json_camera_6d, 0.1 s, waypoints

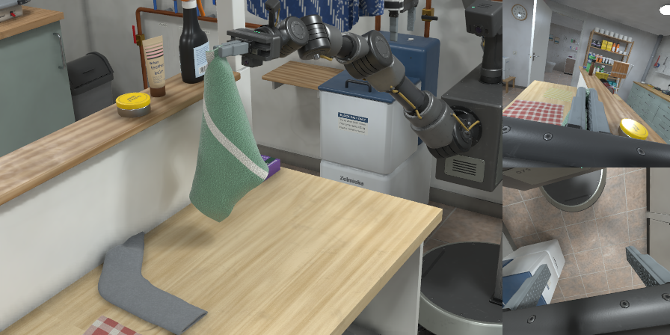R 453 -407 2292, 4 89 44, -57 39 -73, 110. L -60 -234 1534, -66 25 -70, -75 -27 61, 5. Camera 879, -4 -90 -44
{"right": {"position": [0.453, -0.407, 2.292], "rotation": [0.824, 0.220, -0.523, -0.566, 0.388, -0.727], "gripper": 0.110}, "left": {"position": [-0.060, -0.234, 1.534], "rotation": [0.035, -0.929, -0.368, -0.748, -0.269, 0.607], "gripper": 0.005}}

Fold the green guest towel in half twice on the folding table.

{"right": {"position": [0.453, -0.407, 2.293], "rotation": [0.824, 0.220, -0.523, -0.566, 0.388, -0.728], "gripper": 0.110}, "left": {"position": [-0.047, -0.214, 1.548], "rotation": [-0.079, -0.863, -0.498, -0.838, -0.213, 0.503], "gripper": 0.000}}
